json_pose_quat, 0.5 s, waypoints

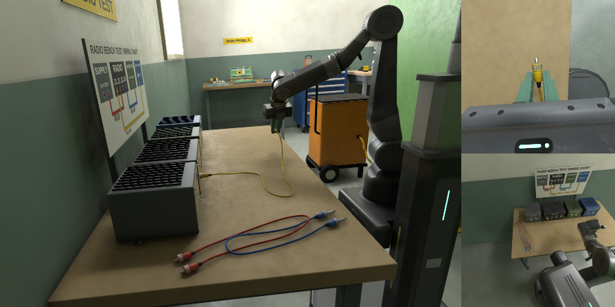R 313 354 93, 34 2 -94, 7 -100 1, 15. Base. Camera -857 632 414, 94 -6 -33, -9 -99 -6
{"arm": {"position": [0.313, 0.354, 0.093], "rotation": [0.003, -0.984, -0.036, -0.173], "gripper": 0.015}, "base": [0.000, 0.000, 0.000]}

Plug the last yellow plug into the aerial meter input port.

{"arm": {"position": [0.388, 0.409, 0.101], "rotation": [0.050, -0.937, -0.305, -0.166], "gripper": 0.000}}
